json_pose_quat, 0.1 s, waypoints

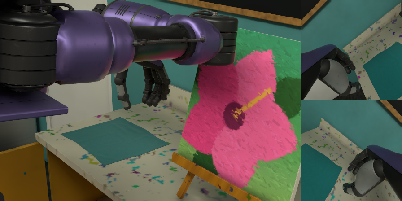R 649 180 213, -1 -2 -100, 100 -1 -1, 56, tips 26 37 218, 37 120 220, 7 118 219, -22 120 213, -48 138 191. L 634 533 228, -2 1 -100, -100 1 2, 54, tips 27 -39 218, 36 -120 220, 7 -118 219, -22 -120 213, -48 -127 191. Camera -277 -1143 824, 56 75 -36, 80 -60 -2
{"right": {"position": [0.649, 0.180, 0.213], "rotation": [0.003, 0.711, 0.703, -0.008], "gripper": 0.056, "thumb": [0.026, 0.037, 0.218], "index": [0.037, 0.120, 0.220], "middle": [0.007, 0.118, 0.219], "ring": [-0.022, 0.120, 0.213], "little": [-0.048, 0.138, 0.191]}, "left": {"position": [0.634, 0.533, 0.228], "rotation": [0.002, 0.705, -0.709, -0.009], "gripper": 0.054, "thumb": [0.027, -0.039, 0.218], "index": [0.036, -0.120, 0.220], "middle": [0.007, -0.118, 0.219], "ring": [-0.022, -0.120, 0.213], "little": [-0.048, -0.127, 0.191]}}

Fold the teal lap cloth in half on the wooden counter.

{"right": {"position": [0.647, 0.194, 0.173], "rotation": [0.000, 0.708, 0.707, 0.000], "gripper": 0.044, "thumb": [0.026, 0.047, 0.218], "index": [0.037, 0.115, 0.220], "middle": [0.007, 0.116, 0.219], "ring": [-0.022, 0.116, 0.213], "little": [-0.048, 0.126, 0.191]}, "left": {"position": [0.644, 0.513, 0.178], "rotation": [0.000, 0.709, -0.705, -0.002], "gripper": 0.042, "thumb": [0.027, -0.049, 0.218], "index": [0.036, -0.115, 0.220], "middle": [0.007, -0.116, 0.219], "ring": [-0.022, -0.116, 0.213], "little": [-0.048, -0.122, 0.191]}}
